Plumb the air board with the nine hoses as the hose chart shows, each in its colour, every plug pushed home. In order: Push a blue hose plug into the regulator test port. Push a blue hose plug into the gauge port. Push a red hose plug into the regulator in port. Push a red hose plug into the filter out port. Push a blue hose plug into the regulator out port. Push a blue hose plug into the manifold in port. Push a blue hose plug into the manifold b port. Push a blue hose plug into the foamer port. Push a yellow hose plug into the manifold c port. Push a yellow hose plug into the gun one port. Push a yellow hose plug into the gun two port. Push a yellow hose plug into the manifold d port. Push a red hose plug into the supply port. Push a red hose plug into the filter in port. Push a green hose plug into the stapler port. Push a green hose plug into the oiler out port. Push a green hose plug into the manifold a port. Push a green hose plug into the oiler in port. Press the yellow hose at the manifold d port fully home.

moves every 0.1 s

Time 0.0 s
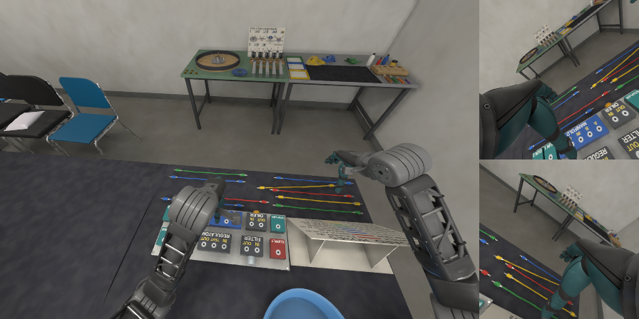C550 R580613330500600500509500600096t515488623i521606624m504606625r487607622e616613238 L484623309500600500491500400096t515512623i521394624m504394625r487393622e440644244 E506551

hold
E497510
E490532
E482557
E478570
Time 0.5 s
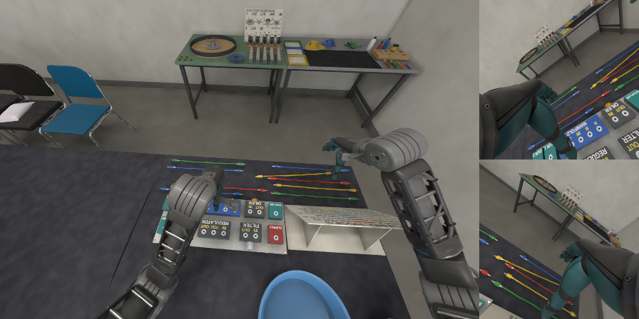C555 R578615327500600500508500600096t515488623i521606624m504606625r487607622e615614235 L482624304500600500492500400096t515512623i521394624m504394625r487393622e439645240 E504555

E481561
hold
hold
hold
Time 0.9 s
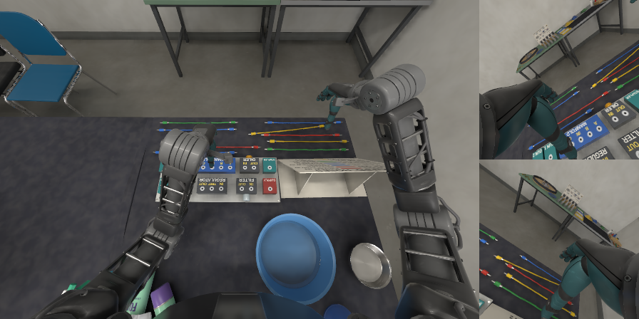C569 R571609337500600500500500600096t515488623i521606624m504606625r487607622e615609249 L477619307500600500500500400096t515512623i521394624m504394625r487393622e440640239 E500568

hold
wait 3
Lm500501500
Li498500500m500515500r500508501
Li496500500m500547485r500538496
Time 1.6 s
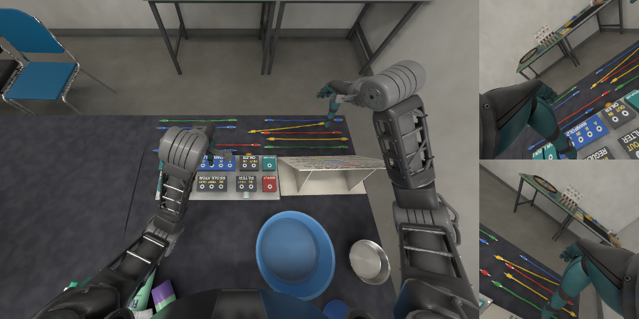C569 R570609338500600500499500600096t515488623i521606624m504606625r487607622e615609250 L477619308500600500500500400096t515512623i520394624m504403625r487398622e440640239 E500569

Li495500500m501556465r502563471
Lm502543453r502555450
Li498500500m502519463r503529453
Lr501506471
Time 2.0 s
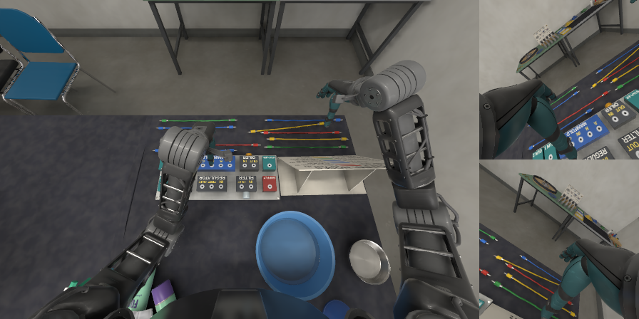C569 R570609338500600500499500600096t515488623i521606624m504606625r487607622e615609250 L477619308500600500500500400071t515512623i516396624m506456578r490460573e440640239 E500569

Lr500500490
Lr500499495
Rm500499500
Ri498500500m500485500r500492501
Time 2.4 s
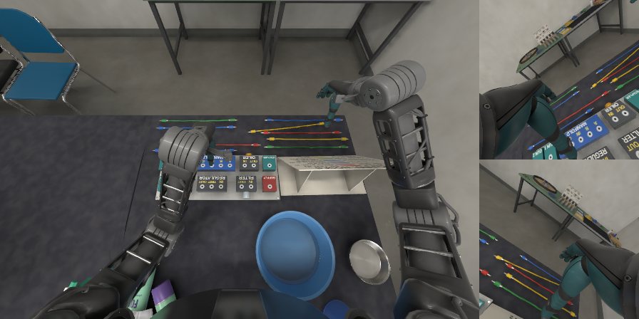C569 R570609338500600500499500600096t515488623i521606624m504606625r487607622e615609250 L477619308500600500500500400072t515512623i516395624m506457575r490459566e440640239 E500569

Ri496500500m500453485r500462496
Ri495500500m501445465r502437471
Rm502457453r502445450
Ri498500500m502481463r503471453
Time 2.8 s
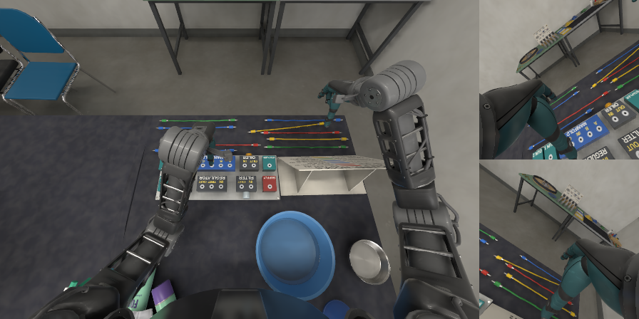C569 R570609338500600500500500600074t515488623i516605624m505549593r489545596e615609250 L477619308500600500500500400072t515512623i516395624m506457575r490459566e440640239 E500569

Rr501495471
Rr500500490
Rr500501495
R504500500500499501500t500511501i499489501r500500498 Lt500489501i499511501
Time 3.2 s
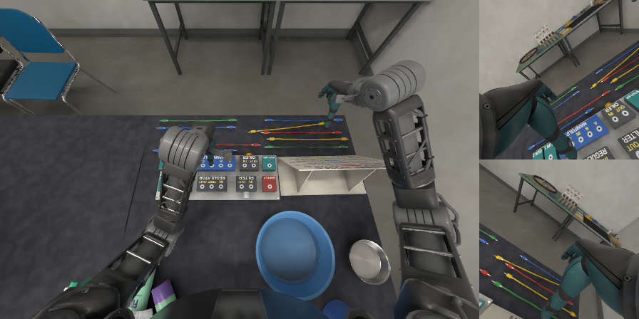C569 R570609338500600500499500600071t515488623i516605624m506543575r490540567e615609250 L477619308500600500500500400071t515512623i516395624m506457575r490459566e440640239 E500569

R510500500500498502500 Lt500488501
R520500500500495503500t500513501i500487501 Lt500487501i500513501
R529499501500490504500t500510497i500487490 Lt500490497i500513490
R540500502499485505500t500512490i500487486 Lt500489491i500513486
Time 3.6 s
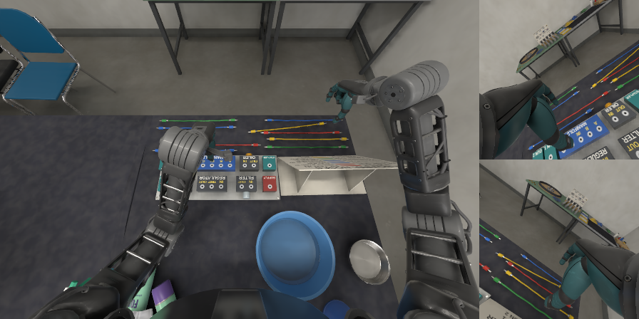C569 R579609338495600499489500599045t515504623i515585621m506543575r490540566e619608246 L477619308500600500500500400044t515495623i515415621m506457575r490459566e440640239 E500569

R549500502499481507500t501513483i501489483 Lt501487483i501511483
R555501502499479507500t501509485i502491490 Lt501491485i502509490
R558501502498479506500t501511491i502490496 Lt501489490i502510496
R558503503498480504500t500511496i501490499 Lt500489496i501510499
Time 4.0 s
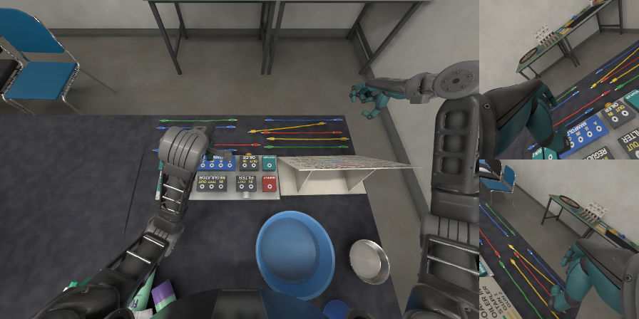C569 R598609339488599495464500593027t517516607i517574608m506543575r490540566e625604241 L477619307500600500500500400027t517484607i517426608m506457575r490459566e440640239 E500569

R557506504499480503500t501510499i500495500 Lt501490499i500505500
R555508505500480502500t501508499i501495500 Lt501492500i501505500
R553508505499481501500t500501499i501495498m500500499r500500499 Lt500499499i501505498m500500499r500500499
R548506504499483500500t499497500i500497500r501500500 Lt499503500i500503500r500501500
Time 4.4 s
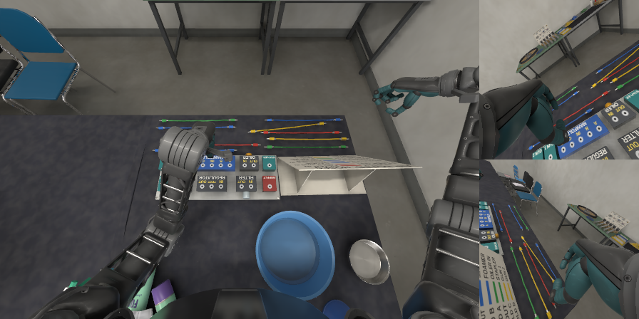C569 R624612340486598489438500578012t517527606i518565607m506543574r490540566e625597247 L477619308500600500500500400013t517473606i518435607m506457574r490459565e440640239 E500569

R541505502499486500500t500500501r500500501 Lt500501500
R532504501499489500500t501502500r500500501 Lt501498500r500500501
R522503501499492500500t501507498i501493497m500500499r500500499 Lt501493498i501507498m500500499r500499499
R513502501t500502500i500501500m500500501r500500499 Lt500498500i500500501m500500501r500499500
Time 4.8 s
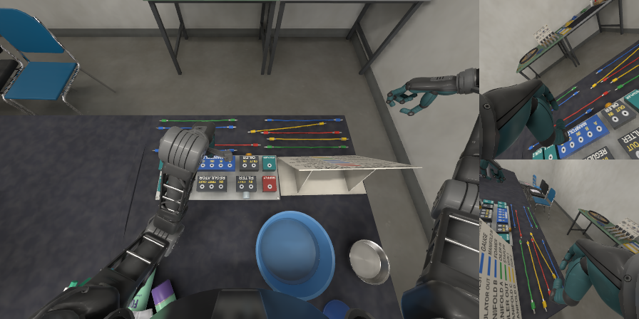C569 R635614341487598486427499568009t518529605i518562606m506543573r490540566e622587256 L477619308500600500500500400009t518471605i518438607m506457573r490459565e440640239 E500569

R506501500i500501501 Li500499500
Rr500500501 Lt500501501
hold
hold
R500498500 L500498500
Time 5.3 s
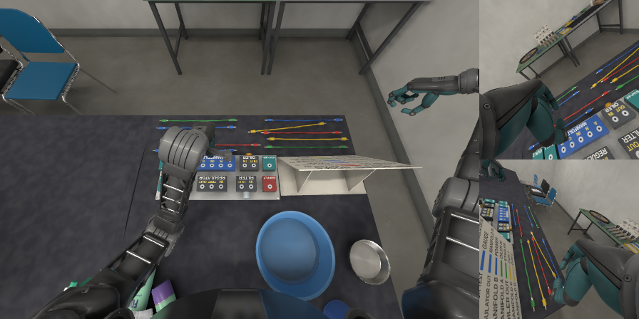C569 R636614341487598486427500568011t517528607i518565608m506543574r490540566e622586257 L477619308500600500500500400011t518472606i518435607m506457575r490459566e440640239 E500569

R500494500e500493501 L500494500e500494500
R500487500e499486501 L500487500e500486499
R500479500e499479501 L500480500e500479499
R500474500e500476501 L500475500e501476502
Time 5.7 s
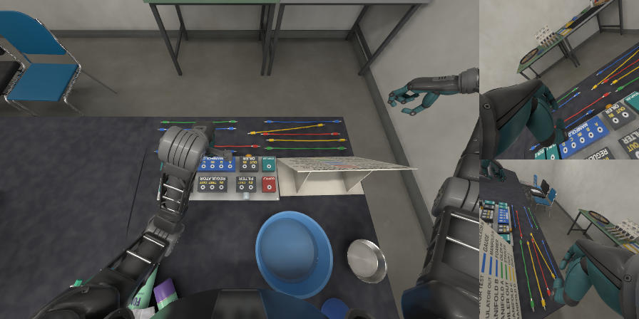C569 R637614342487598486427500568011t517528607i518565608m506543575r490540566e622586258 L478618308500600500500500400011t518472606i518435607m506457575r490459566e441640240 E500569

R500471500e500474501 L500471500e503475505
R500474500e500475501 L500473500e501476504
R500478500e500477500 L500477500e500477501
R499479500e500477500 L500479500e499478499
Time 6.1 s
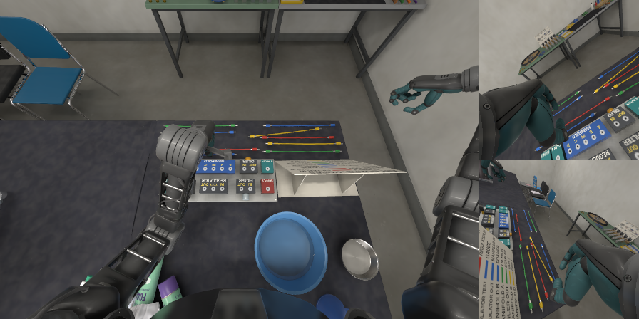C569 R634612335487598486428500569011t517528607i518565608m506543575r490540566e619585251 L475617303500600500499500400011t518472606i518435607m506457575r490459566e438639236 E500569

R500477500e500476500 L500477500e500477500
R500476500e500476501 L500476500e502477500
R500478500e500477500 L500478500e500478500
R500479500e500478500 L500480500e499478500
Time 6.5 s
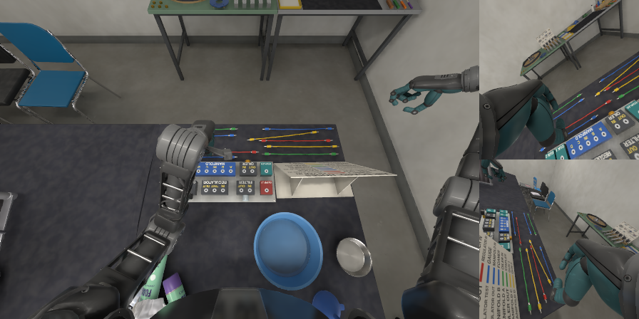C569 R641612337487598486427500569011t517528607i518565608m506543575r490540566e626585254 L481616304500600500500500400011t518472606i518435607m506457575r490459566e444639237 E500569

R500478500e500478501 L500478500e499478501
R500478500e500478501 L500478500e500478500
R500482500e500479500 L500481500e499479497
R500489500e500484499 L500489500e498484495
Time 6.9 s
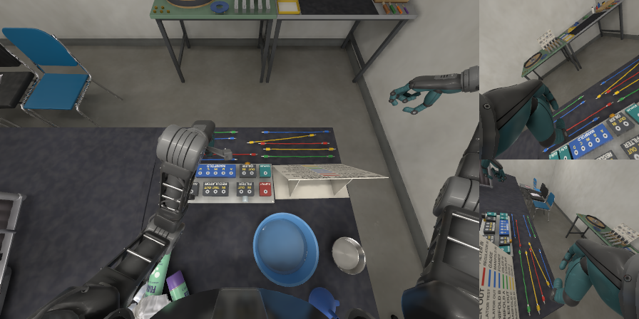C570 R638616342488598486426500567011t517528607i518565608m506543575r490540566e625589259 L479621306500600500502500400011t518472606i518435607m506457575r490459566e443642238 E500569

hold
L500500500
R500500499
hold
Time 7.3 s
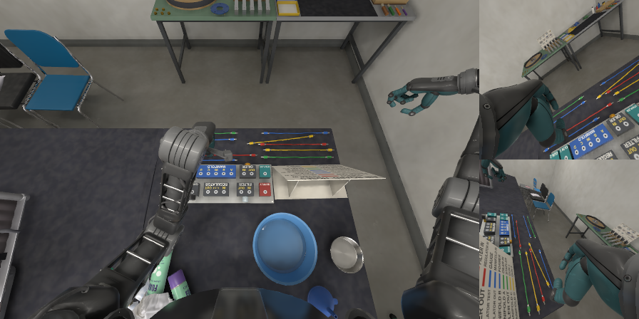C569 R637614342487598486427500568011t517528607i518565608m506543575r490540566e623586258 L478619308500600500501500400011t518472606i518435607m506457575r490459566e441640239 E500569

R500499500
B500500501
B501500505
B502500513
